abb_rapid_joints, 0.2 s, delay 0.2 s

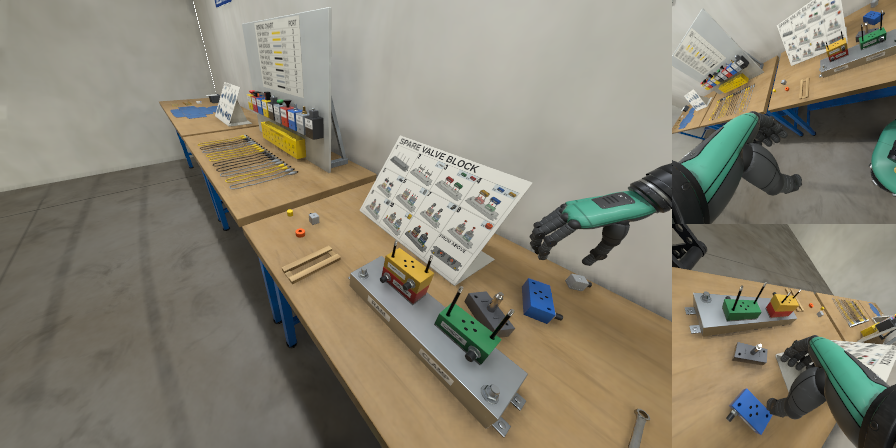R joints 33 84 -13 79 117 -91 -74, 432 -497 184, 0 -2 -100, 38 92 -2, 61, tips 15 9 125, 21 85 125, 4 85 125, -13 86 122, -27 87 109. L joints 147 108 -83 133 118 -101 6, 266 331 361, -1 0 -100, -86 51 1, 61, tips 15 -8 124, 21 -85 126, 4 -85 125, -13 -85 122, -27 -87 109. Torso joints 231. Base. Camera 154 -11 497, 80 -10 -59, -11 -99 2
T_ROB_R: MoveAbsJ [33.4,83.6,-13.4,78.8,116.6,-91.3,-73.8], vmax, fine, tool0;
T_ROB_R: g_MoveTo 61.1;
T_ROB_R: Set_thumb [14.6,8.8,124.6];
T_ROB_R: Set_index [21.1,84.8,125.4];
T_ROB_R: Set_middle [4.0,84.9,125.0];
T_ROB_R: Set_ring [-12.6,85.5,121.6];
T_ROB_R: Set_little [-27.1,87.3,108.8];
T_ROB_L: MoveAbsJ [146.5,108.3,-82.5,132.9,118.2,-101.2,5.7], vmax, fine, tool0;
T_ROB_L: g_MoveTo 61.4;
T_ROB_L: Set_thumb [15.3,-8.4,124.5];
T_ROB_L: Set_index [21.2,-84.8,125.5];
T_ROB_L: Set_middle [3.6,-84.8,125.2];
T_ROB_L: Set_ring [-12.8,-85.3,121.7];
T_ROB_L: Set_little [-27.1,-87.3,108.8];
Set_torso [231.0];
Set_base [0.0,0.0,0.0];

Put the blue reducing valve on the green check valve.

T_ROB_R: MoveAbsJ [44.9,78.5,-26.0,79.2,113.9,-89.2,-72.4], vmax, fine, tool0;
T_ROB_R: g_MoveTo 61.2;
T_ROB_R: Set_thumb [14.7,8.8,124.6];
T_ROB_R: Set_index [21.1,85.0,125.4];
T_ROB_R: Set_middle [4.0,85.0,125.0];
T_ROB_R: Set_ring [-12.6,85.7,121.6];
T_ROB_R: Set_little [-27.0,87.3,108.9];
T_ROB_L: MoveAbsJ [146.1,109.0,-83.1,133.5,117.7,-100.7,5.3], vmax, fine, tool0;
T_ROB_L: g_MoveTo 61.5;
T_ROB_L: Set_index [21.2,-84.9,125.5];
T_ROB_L: Set_middle [3.7,-85.4,125.2];
T_ROB_L: Set_ring [-12.8,-85.5,121.7];
T_ROB_L: Set_little [-27.1,-86.6,108.7];
Set_torso [235.1];
Set_base [0.0,-0.1,0.0];
